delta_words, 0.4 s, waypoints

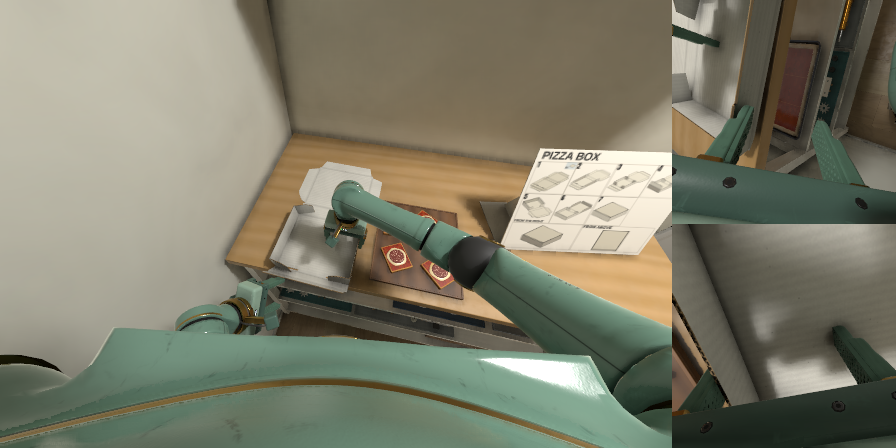R 26 619 346, -2 100 1, -97 -2 25, 94. L -151 575 167, 35 76 54, -20 63 -75, 60. Base. Camera 1513, 0 83 55, 100 0 0

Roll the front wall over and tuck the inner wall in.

R down 5 near 1 tipnear 1 tipright 1 open 1 L right 2 up 3 away 12 tipaway 1 ccw 1 open 1 B500500500
